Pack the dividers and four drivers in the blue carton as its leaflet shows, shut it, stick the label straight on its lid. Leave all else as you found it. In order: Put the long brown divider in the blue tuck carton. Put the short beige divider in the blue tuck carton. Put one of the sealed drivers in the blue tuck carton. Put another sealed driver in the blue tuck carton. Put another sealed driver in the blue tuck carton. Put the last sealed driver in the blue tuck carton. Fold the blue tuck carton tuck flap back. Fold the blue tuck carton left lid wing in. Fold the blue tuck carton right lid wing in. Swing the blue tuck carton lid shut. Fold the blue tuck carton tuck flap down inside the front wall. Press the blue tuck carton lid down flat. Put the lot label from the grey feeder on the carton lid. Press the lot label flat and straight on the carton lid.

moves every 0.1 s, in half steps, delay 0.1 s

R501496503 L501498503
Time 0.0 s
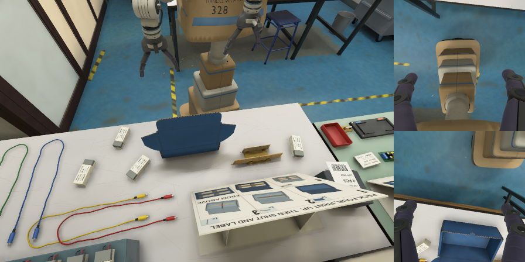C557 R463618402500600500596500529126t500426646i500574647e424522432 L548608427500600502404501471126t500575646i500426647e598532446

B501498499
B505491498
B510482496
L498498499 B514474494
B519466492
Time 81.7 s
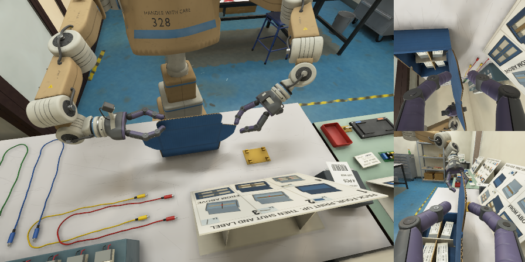C557 R473607326598509516516500401025t500479646i500521647e410576369 L539625338431566469530487405024t500521646i500480647e583563419

Rt500505500i500495500
hold
Rt500505500i500495500
Rt500505500i500495500
Rt500505500i500495500
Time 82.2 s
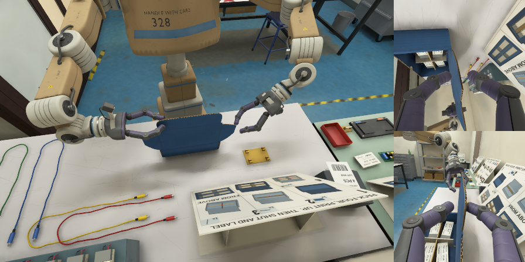C557 R473607326598509516516500401015t500484646i500516647e410576369 L538625337431566469530487405024t500521646i500480647e583563419

Rt500505500i500495500
Rt500505500i500495500
Rt500505500i500495500
Rt500505500i500494500
Rt500501500i500498499
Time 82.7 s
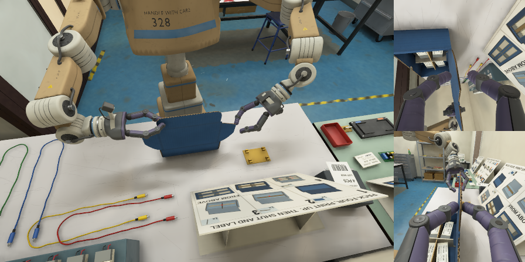C557 R473607326598509516516500401001t500492646i500510647e410576369 L538625337431566469530487405024t500521646i500480647e583563419

Rt500509495i500484492
Rt500519489i500471482
R500496506498500499500t500524484i500464475
R498496512482500497500i500465476e491504501
R498500521468498494500t500523485i500465476e482510502
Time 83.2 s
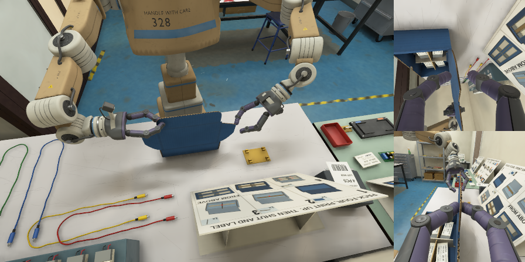C557 R473607326598509516516498401000t500495645i500508646e410576369 L539625337431566469530487405024t500521646i500480647e583563419

R503504527471496493500t500523486e454528504
R500500517476498495500e428546513
R495498509477502498500e437548514
R495498509479502498500e460540515
R496498511479502498500e473534513
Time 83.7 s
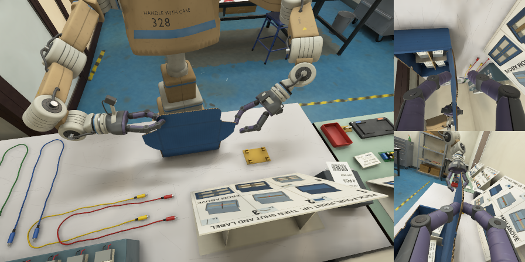C557 R473607328599508514516474405000t500495645i500508646e399583370 L538625338431566469530487405024t500521646i500480647e583563419

R497500514480500497500e478530513
R497500514480500497500e480526512
R496502516472500496500e475530516
R495508519452500492500e461538528
R493512523434500487500e454540531
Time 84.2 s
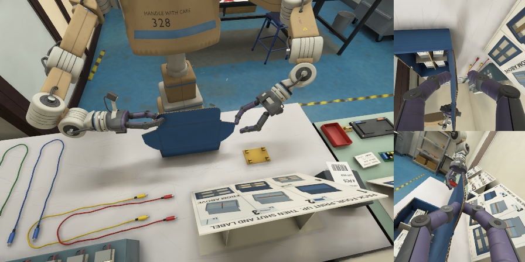C557 R472608330599508512515453413000t500495645i500508646e392592374 L539625338431566469530487405024t500521646i500480647e583564419

R494518526428500487500e461536530
R494522521428500487500
R494526515427500489500
R496530511429502490500
R496530509429502490500
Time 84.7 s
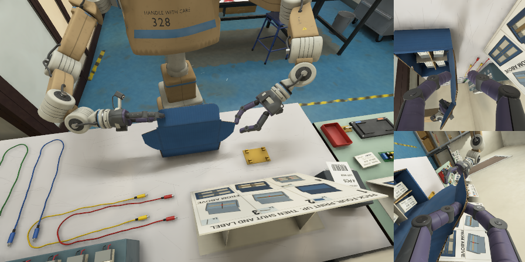C557 R472610334600503509507409459000t500496644i500510646e383600382 L539625338431566469530487405024t500521646i500480647e582564419

R495528507428500487500t500520487
R496526505428500487500
R497524501429500490500
R498524499431500490500
R499520497439500491500
